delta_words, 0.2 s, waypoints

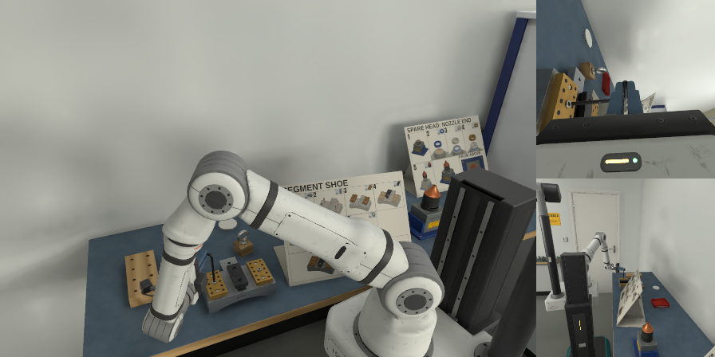R -178 647 764, 23 0 97, 0 -100 1, 5. Base. Camera 806, 0 47 88, 100 0 0

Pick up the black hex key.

R right 1 down 4 close 5 B500500500
